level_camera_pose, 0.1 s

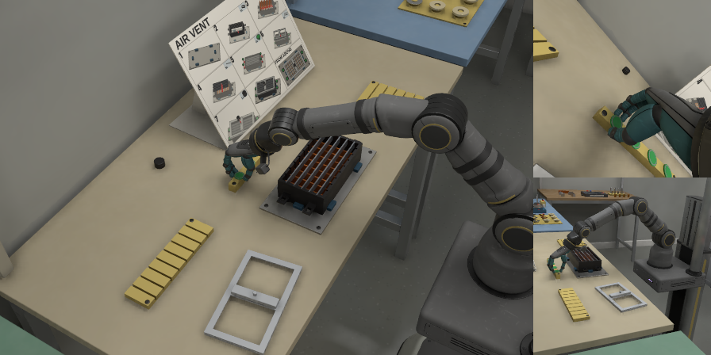R -80 1032 1028, -4 100 2, -86 -4 50, 19, tips 13 23 104, 20 56 105, 6 55 106. Base. Camera 1922, -1 71 70, 100 2 0
R480758507496600502414496550019t500500500i500500500m500500500 B500500500

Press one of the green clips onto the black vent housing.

R480751507496600502414496550005t501504499i500498500m500497499
